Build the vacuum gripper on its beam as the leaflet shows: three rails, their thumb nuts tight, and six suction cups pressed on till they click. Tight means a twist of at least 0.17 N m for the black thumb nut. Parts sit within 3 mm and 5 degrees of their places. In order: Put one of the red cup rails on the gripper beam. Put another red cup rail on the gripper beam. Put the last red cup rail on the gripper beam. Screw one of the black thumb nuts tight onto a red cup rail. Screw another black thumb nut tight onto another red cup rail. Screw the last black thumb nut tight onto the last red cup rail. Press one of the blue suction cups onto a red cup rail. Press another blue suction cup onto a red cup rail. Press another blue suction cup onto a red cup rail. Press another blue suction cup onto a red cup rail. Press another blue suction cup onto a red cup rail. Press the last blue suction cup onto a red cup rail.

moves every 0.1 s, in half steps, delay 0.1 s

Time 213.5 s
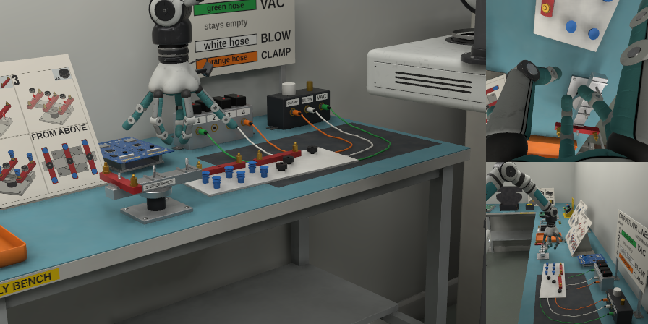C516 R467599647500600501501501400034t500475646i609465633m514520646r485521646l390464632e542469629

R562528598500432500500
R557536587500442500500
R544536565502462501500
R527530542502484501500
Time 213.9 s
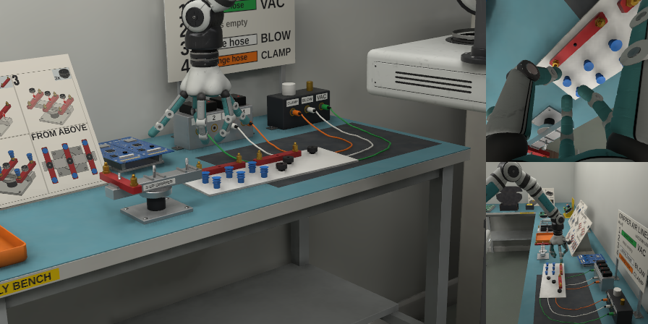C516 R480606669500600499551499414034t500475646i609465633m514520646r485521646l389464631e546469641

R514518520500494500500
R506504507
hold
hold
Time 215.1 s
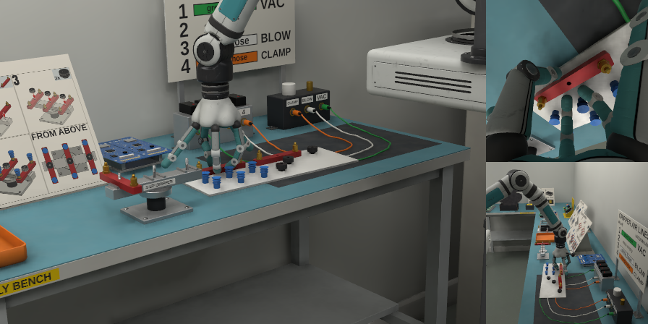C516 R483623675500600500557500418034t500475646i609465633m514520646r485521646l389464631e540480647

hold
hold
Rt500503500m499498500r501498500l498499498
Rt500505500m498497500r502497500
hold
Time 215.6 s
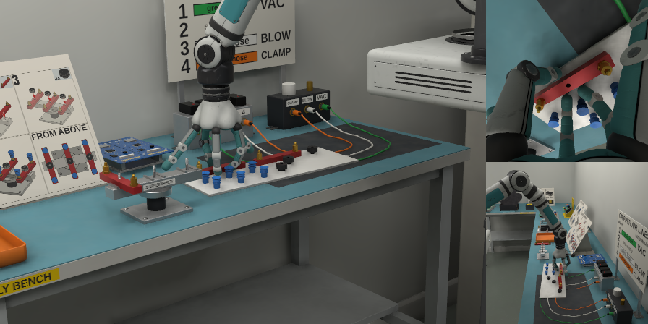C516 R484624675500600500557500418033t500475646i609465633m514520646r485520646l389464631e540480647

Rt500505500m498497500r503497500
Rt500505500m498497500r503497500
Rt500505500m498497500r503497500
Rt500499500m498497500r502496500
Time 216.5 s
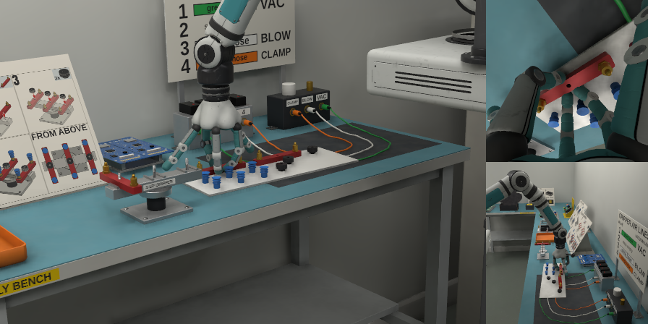C516 R484624675500600500557500418018t500484646i609465632m509515646r490515646l391465633e540480647

Ri494502505r508484490l504501503
Ri494502505l504501503
Ri494502504m494485491r507485491l506501504
Ri494502504l504501503
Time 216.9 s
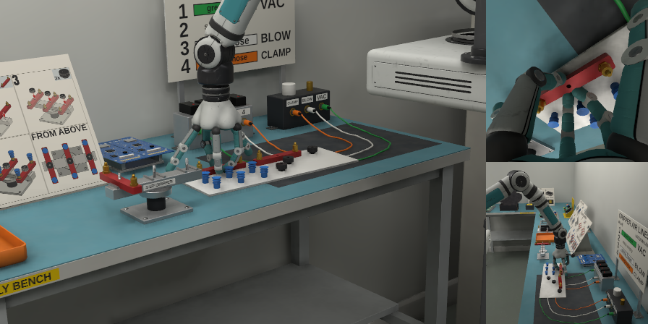C516 R484624675500600500557500418016t500484646i604466637m507514645r492514645l397467638e540480647

hold
R502490501t500520487i496501503m494484491r506485491l501501501
R502478501i496501502l500500499
R503458499500502500500i499501501
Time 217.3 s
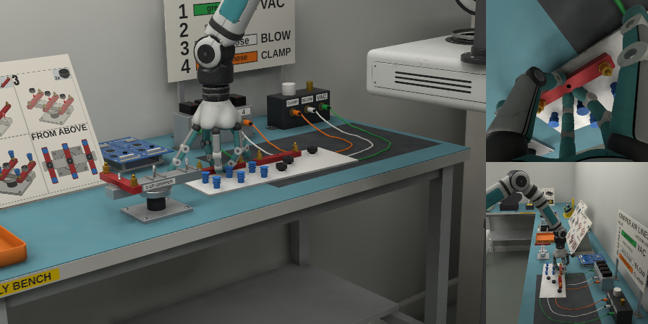C516 R483623675500600500557500418016t500484646i597468642m508514645r492514645l401468641e540480647

R502436494500504500500i501500499
R493422478500520500500i500500499m496484491r504484492
R481420454501544498500i500500499
R468430431501562498500t500516490i498501501m496483490r503483491
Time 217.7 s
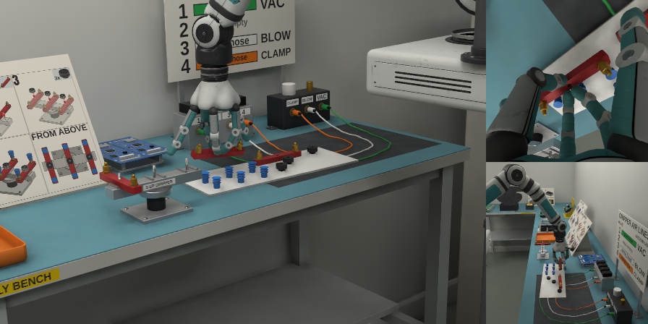C516 R483611673500600501551501414013t500487644i595469643m506514645r493514645l405469643e545472644

R460446413501572498500i495502502
R456460405503576499500
R455470402502578501500
R454480400502580501500
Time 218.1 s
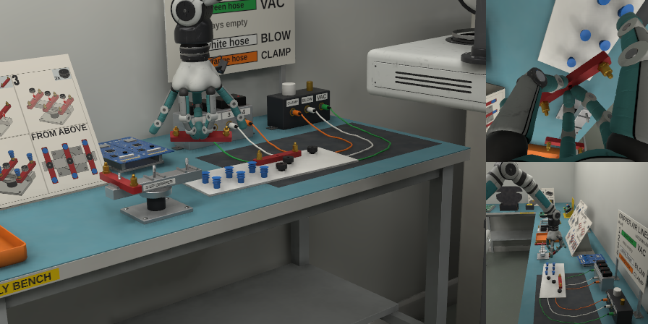C516 R474599655502600502501502400012t500489643i591471644m507514646r493514646l405469643e545467633

R454488400502580501500t500514492i499500501m496482489r503482490
R454494400502578501500
R457500403500570500500
R460504411500560500500
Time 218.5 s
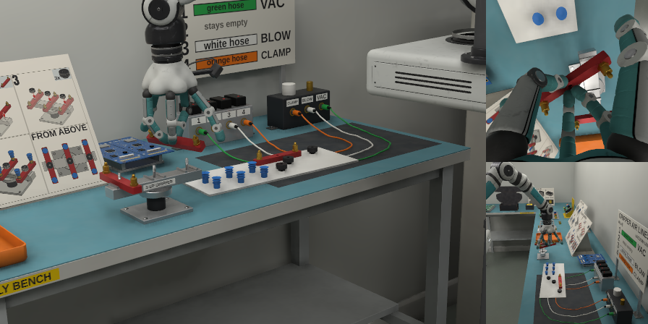C516 R463596632503600503444504417013t500488644i590471645m507514646r493514646l405469643e540469622

R470508431501538503500
R481508454499516502500
R493504478499506502500
Rm497481489r502482490
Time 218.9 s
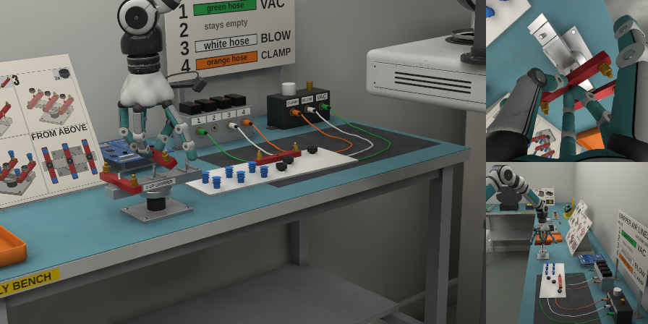C516 R455598617503600503421504438013t500488644i589471645m507514646r493514645l405469643e536475614

hold
hold
R495484513498492499500
R486474527498482499500
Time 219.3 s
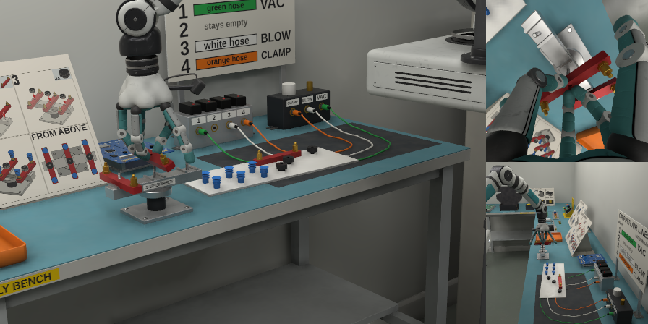C516 R455599616503600503421504439013t500488644i589471645m507514646r493514645l405469643e536475614

R479474539498460499500
R473484550497440501500t500514492m497481488r501481490
R468504557497426501500
R468528558497418501500
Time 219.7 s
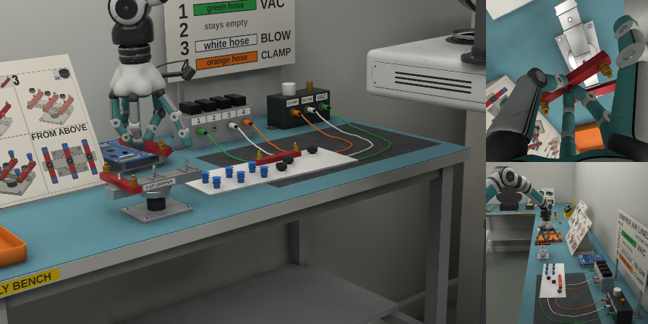C516 R450594624502600502442503419013t500488644i589471645m507514646r493514645l405469643e535477618

R472548552497414501500
R478560541497414503500m498481489r500482490
R486562527497422503500
R493558519499434502500
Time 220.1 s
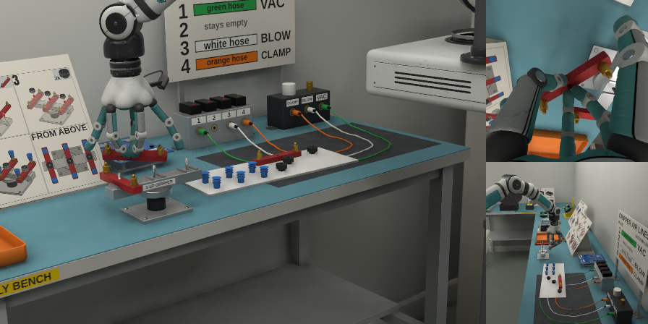C516 R443605635501600500503500400013t500487645i589471645m506514645r493513645l405469643e529489624

R498548510499456502500
R500536506499478502500m499480489
R500530504499490502500
R502526501
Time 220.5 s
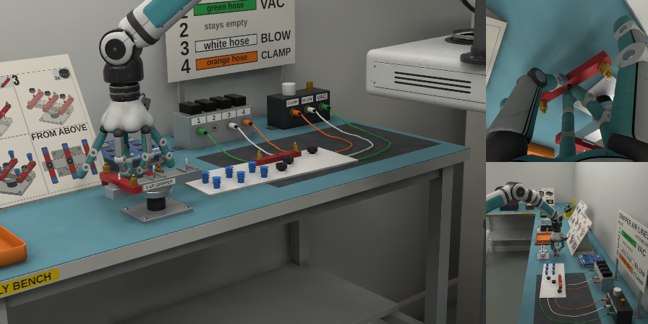C516 R441616638501600499538499407013t500487645i589471645m506514645r493513645l405469643e526498626

R503522499
R504518500m500481489r499482491
R502512501
R502508501
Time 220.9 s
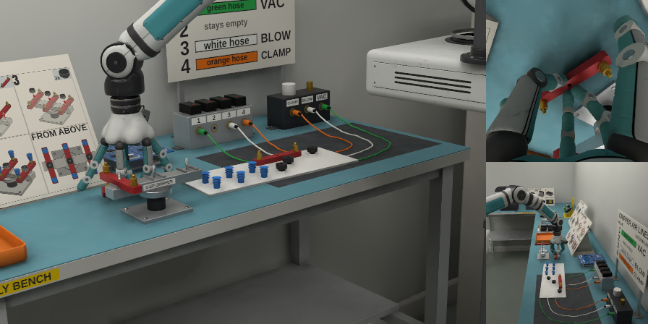C516 R441622638501600499539499408013t500486645i589471645m507514645r493513645l405469643e525502627

R504504500
hold
hold
hold
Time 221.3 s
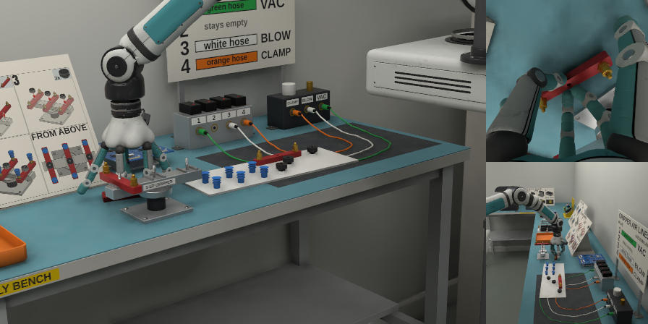C516 R441624638500600499539499408013t500486646i589471645m507513645r492513645l405469643e524503627

Rt500509495m498492495r502492496l498499499
R503500499t500501500m500501500r500501500l499500500
Rt500499500
Rm501500500r499500500
Rt500499500m501501500r499501500
Rt500498499i502499499r498501500l498499499
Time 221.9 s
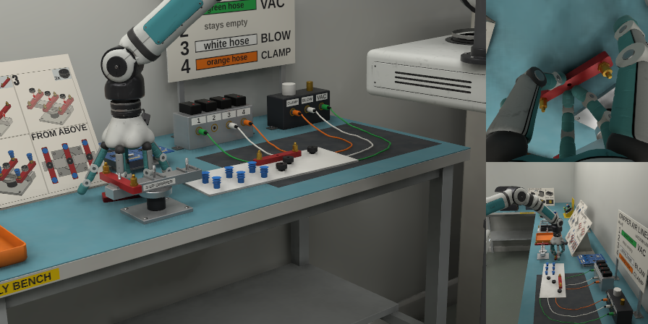C516 R441624638500600499539499408016t500484646i589471645m507514645r492514645l406469644e524503627

Rt500494500i506498497m504505501r495505501l495498496
Rt500491500i513496492m506506501r493507501l490497493
Ri515495491l486496490
Rt500497501i514495490m503502501r497503501l487496490
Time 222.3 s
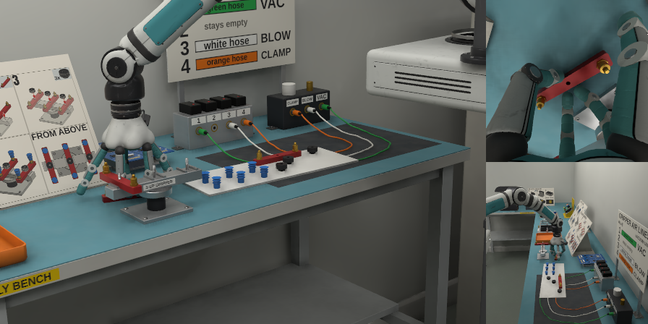C516 R441624638501600499539499408027t500478646i595469642m511518646r488518646l402468641e524503627

Ri511496491
R504498501t500501500i504499496l495498495
Ri506498495m501500500
R502500501l498499498
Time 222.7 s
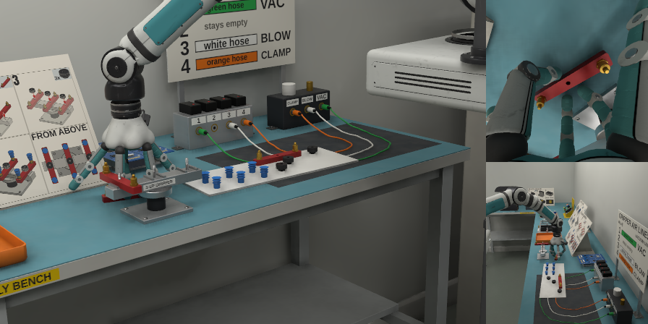C516 R441624638500600499539499408034t500475647i607465635m514520647r485521647l390464632e524503627

Rl496499496
R503502499l496499496
R504504500i503499497
R504504500l497499497
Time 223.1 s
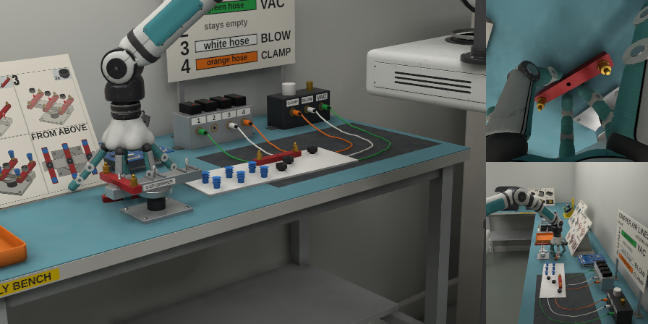C516 R441625638500600499539499408034t500475646i611464631m515520646r485521647l389464631e524504627

hold
hold
Rt500501500m499499500r501498500l498499498
Rt500504500m497496500r503496500
Rr503496500
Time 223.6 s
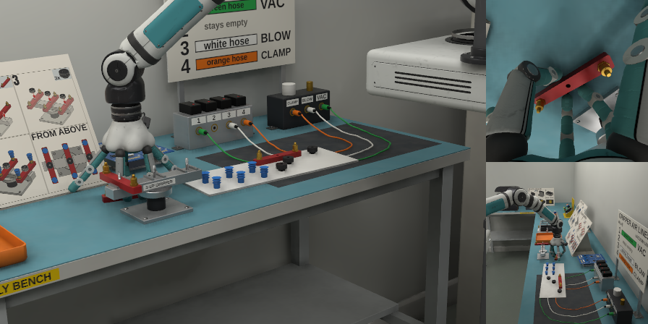C516 R441625638500600499539499408032t500476646i611464631m514520647r486520647l388464630e524504627

Rt500504500m497496500r503496500
Rt500504500m497496500r503496500
Rt500504500m497496500r503496500
Rm497496500r503496500
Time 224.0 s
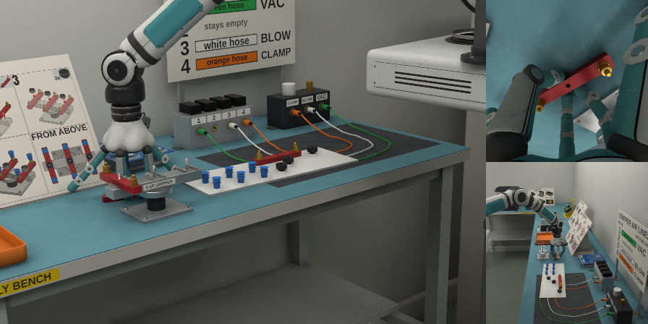C516 R441625638500600499539499408021t500481647i611464631m511515647r489515647l387463629e524504627

Rt500504498i501500499m498497498r502497498
Rt500512493i499500501m494491494r506491494l503501502
Rt500519488i496501503m490486489r510486489l506502505
Rt500520487i494502505m490484489r510485489l508503507
Rt500520488i494502505l506502505
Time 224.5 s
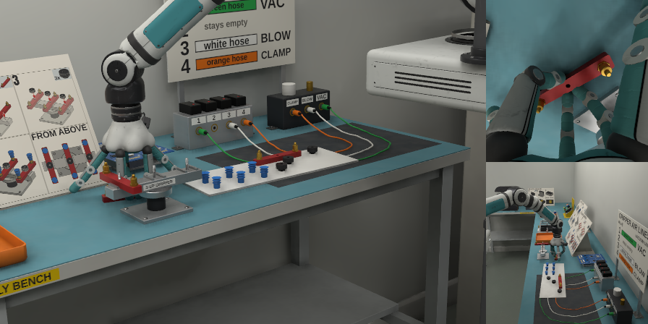C516 R441626638501600499539499408016t500483646i609464632m508514646r492514646l392465634e524504627

Ri494502505m493485491r507485491l503501502
Ri494502505l502501501
Rm494484491r506484491
hold
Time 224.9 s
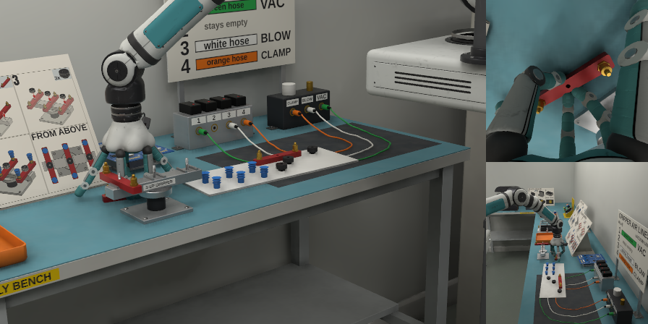C516 R441626638500600499539499408015t500483646i602467638m507513645r493513645l401468640e524504627

hold
Rl497499498
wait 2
R504484501t500520487m495484491r505484491
R504470501
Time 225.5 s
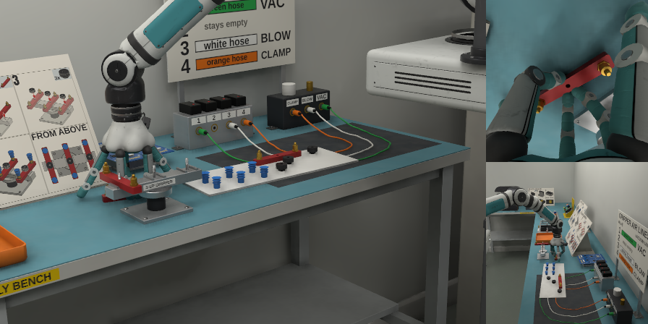C516 R441626638500600499539499408015t500483646i600467640m507513646r493513645l403469642e524504627

R503450499502504501500
R503432497502512501500m496483491r504484491
R507418492500540500500
R512414485501568498500
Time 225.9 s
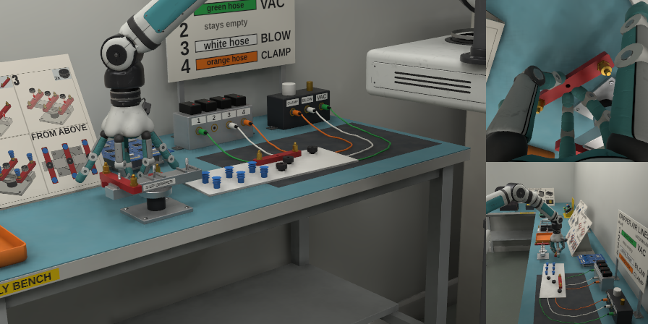C516 R441616638500600500535500406015t500483646i600467640m508513646r492513645l403469642e526497626

R519418473501580498500
R525428460501584498500m496483490r503483491
R535444447501586498500
R541462441501584498500
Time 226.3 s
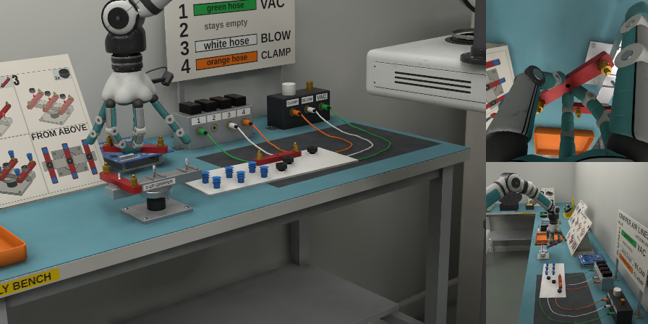C516 R445599633501600500478500402015t500483646i600467640m508513646r492513645l403469642e532483623

R542486439503576499500m498483491r503483491
R537504445503566499500
R528516459500544500500
R518520475500520500500
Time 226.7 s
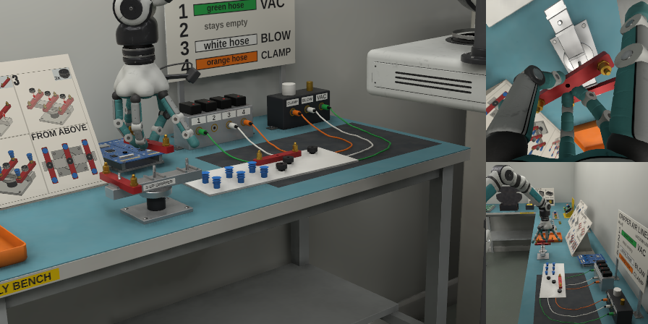C516 R453595619502600501428502431015t500482646i600467640m508512645r492512645l403469642e536474616

R511514487498508499500
R506502496498502499500r502483491
hold
hold
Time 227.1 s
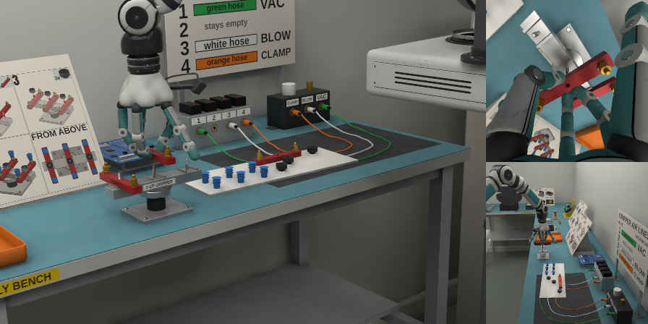C516 R455598616502600501421502439015t500482646i600467640m508512645r492512645l403469642e536474615

R503508499m499483492r501484492
R501518498503500499500
R501516498
R502510501
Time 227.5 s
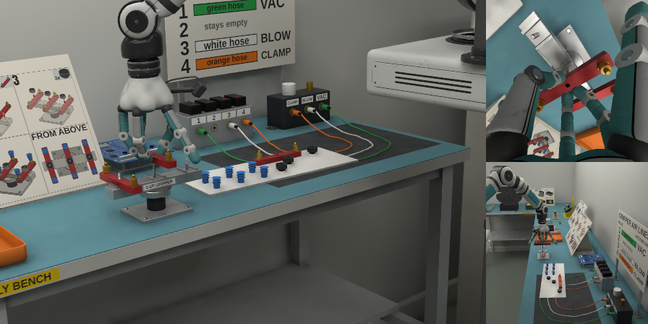C516 R455601616503600501421503439015t500482646i600467640m508512646r492512645l403469642e535476614

R504510501
R504510500
R504512500t500522486m500483491r500483492
R504514500
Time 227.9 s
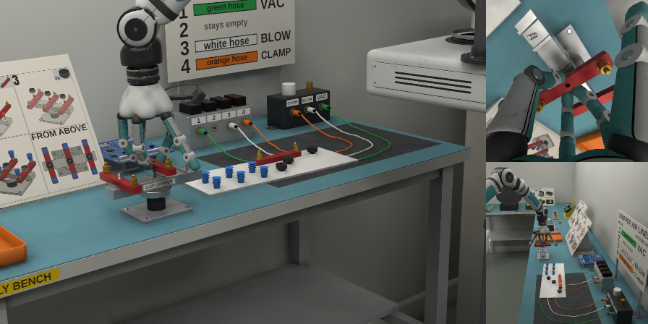C516 R455604616503600502421503439015t500482646i600467640m508512646r492512645l403469642e534478614

R502514501
R502512501
hold
R504500500m501484493r499484493
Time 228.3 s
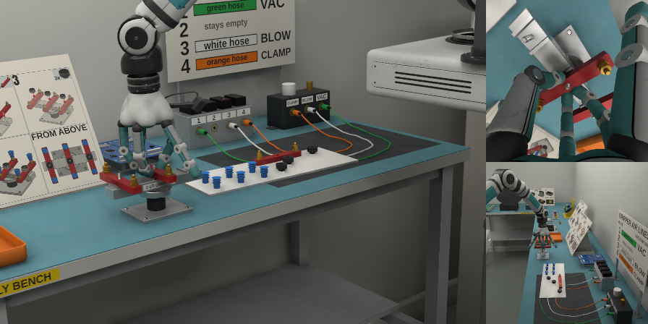C516 R455607616503600502421503439015t500482646i600467640m508512645r492512645l403469642e533480614

hold
hold
R504502500t500512494m499493497r501493497l499499499
Rt500499500m500499500r500499500l499500500
R504504500m500501500r500501500
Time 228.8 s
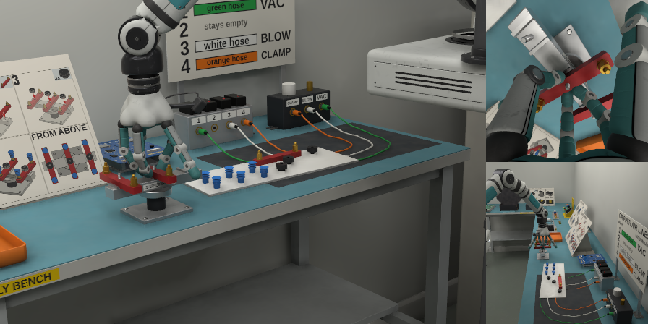C516 R455607616502600502421503439015t500481647i600467640m508512645r492512645l403469642e533480614

Rm501501500r499501500
Rt500501499r499502500
R504500501t500500499i501500499m502502501r498503501
R504486501t500496499m505506501r495506501
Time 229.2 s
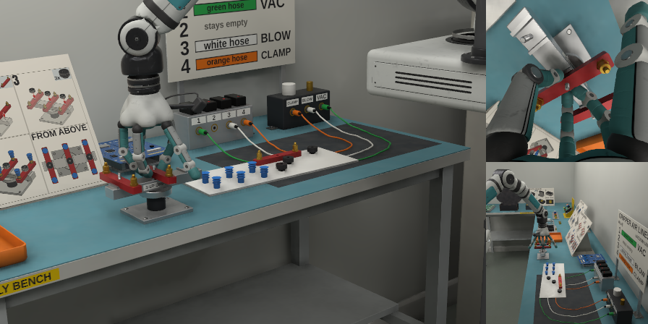C516 R455607616502600501421503439017t500479647i600467640m508512645r492512644l402469641e533480614

R504472501t500495500i507498494m508509502r493508502l492497494
R508460503t500496500i510497492m506507501l490496492
R514458509500502500500t500499500i510497492m503503501r497503501l489496491
R525464531500508500500i507498494m500501500l492497493
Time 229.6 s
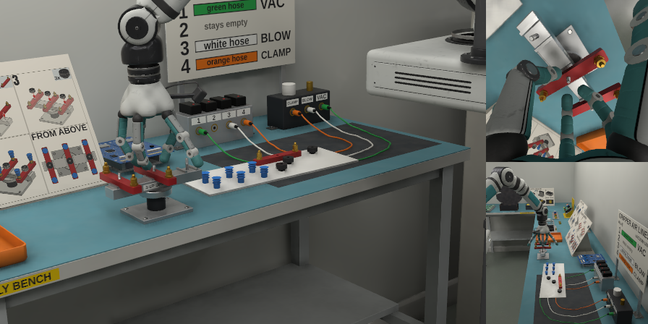C516 R455601616503600502421503439034t500474646i607465634m515520646r486520646l395466636e534477615

R540476553500518500500l494498495
R556484578499536502500i502499498
R570488594501556503500
R577494603502566501500
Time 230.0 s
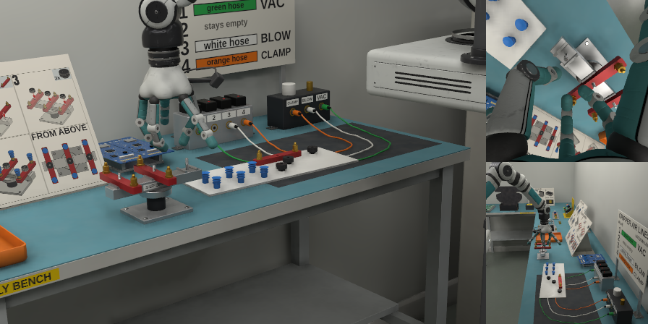C516 R465597630502600501410502457034t500474646i612464630m515520646r485520646l387463629e540469620

R579498604502570501500
R579502604501570503500
R576504605501570503500
R576510605500570500500
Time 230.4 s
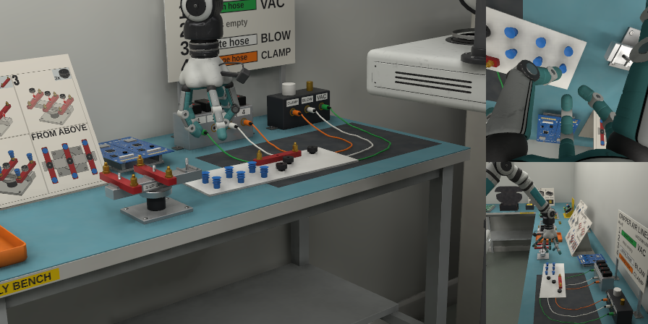C516 R482597653500600501400500510034t500475646i612463629m515520646r485520646l387463629e549462631

R577514603500570500500
R577520603500570500500
R576524600502568501500
R569532591502558501500
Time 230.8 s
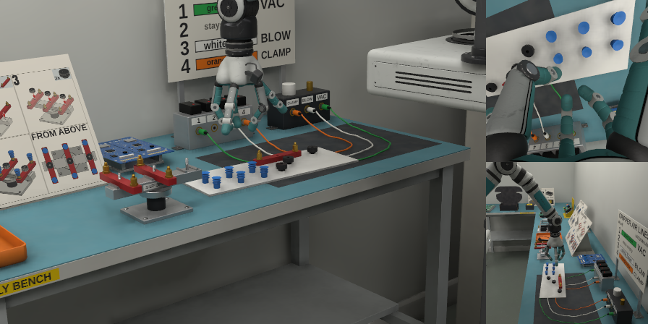C516 R499601676500600500420501560034t500475646i612463629m515520646r485520646l387463629e555460643

R560536580502544501500
R543534556500526500500
R528526534500510500500
R515514516502502501500
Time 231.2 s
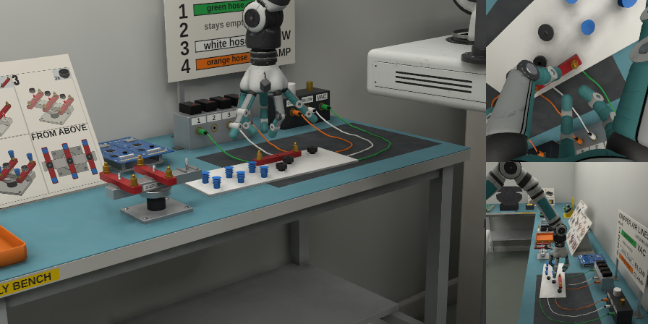C516 R510609692500600499440501580034t500475646i612463629m515521646r485520646l387463629e558464654

hold
hold
hold
R503518499
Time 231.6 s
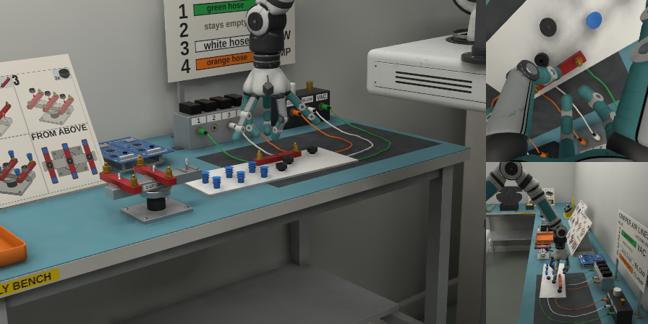C516 R511610693500600500441500581034t500475646i612463629m515520646r485520646l387463629e558465655

R503538499500502500500
R504548501
R504546501500500500500
R503538499
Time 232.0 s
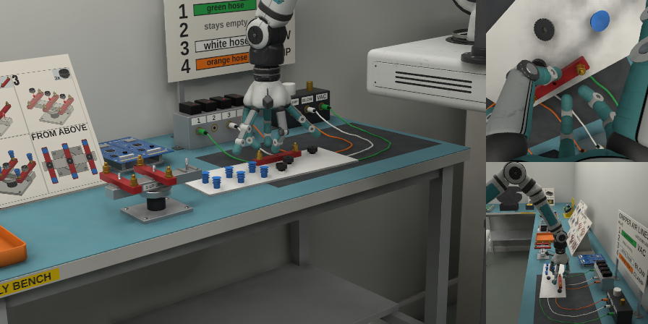C516 R511619693500600500441500581034t500475646i612463629m515520646r485520646l387463629e555470658

R503526499
R503512499
hold
hold
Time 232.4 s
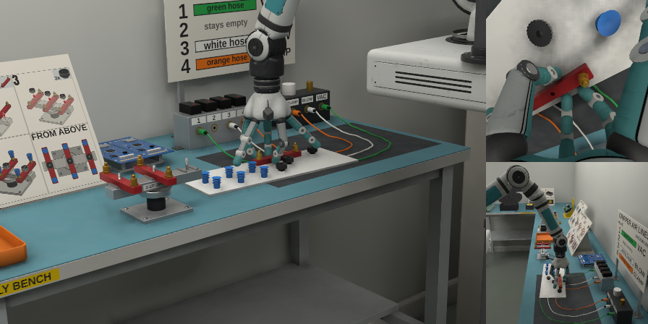C516 R511624693500600500441500581034t500475646i612463629m515520646r485520646l387463629e553474660

Rt500501500m500499500r501499500
Rt500504500m498496500r503496500
Rt500504500
Rt500504500m497497500r503496500
Rt500504500m497497500r503496500
Rt500504500m497497500r503496500
